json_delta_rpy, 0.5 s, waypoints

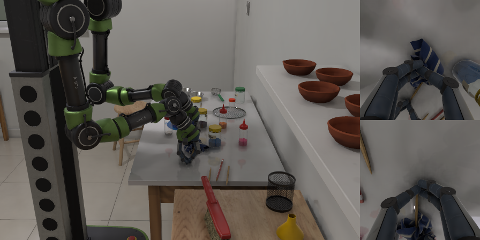R 436 2 16, 0 0 -100, -100 -1 0, 0, tips 0 -7 145, 12 4 146, -12 4 146. L 433 158 36, 0 0 -100, 98 21 0, 0, tips 0 2 141, 12 -3 143, -12 -7 145. Base. Camera 507 -1347 728, -7 93 -37, 100 7 -1

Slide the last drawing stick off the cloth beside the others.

{"right": {"position": {"x": 0.0, "y": 0.5, "z": 5.3}, "grip": 0.05, "thumb": {"thumb_x": 0.0, "thumb_y": -7.1, "thumb_z": 0.5}, "index": {"index_x": 0.0, "index_y": 8.6, "index_z": 0.5}, "middle": {"middle_x": 0.0, "middle_y": 8.6, "middle_z": 0.5}}, "left": {"position": {"x": 0.2, "y": -0.3, "z": 0.1}, "rotation": {"roll": 0.1, "pitch": 0.2, "yaw": 0.0}, "thumb": {"thumb_x": 0.0, "thumb_y": -12.1, "thumb_z": -6.4}, "index": {"index_x": 0.0, "index_y": 9.2, "index_z": -4.4}, "middle": {"middle_x": 0.0, "middle_y": 14.7, "middle_z": -7.1}}, "base": {"forward": 0.0, "left": -0.1, "turn_left": 0.0}}
